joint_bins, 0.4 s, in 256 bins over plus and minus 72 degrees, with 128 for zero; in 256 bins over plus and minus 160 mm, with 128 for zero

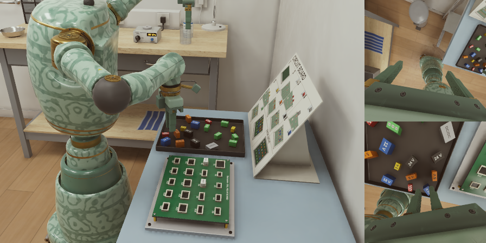R joints 92 59 -91 130 -131 106 13, 382 -236 75, 0 -2 -100, 40 -92 1, 21. L joints 135 46 -98 107 163 -124 105, 428 211 317, 0 0 -100, 0 -100 0, 110. Torso joints 297. Base. Camera 461 -1265 654, -3 88 -48, 100 4 0

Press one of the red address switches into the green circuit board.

120 117 130 132 119 131 166 48 128 128 128 128 128 128 128 255 128 128 128 128
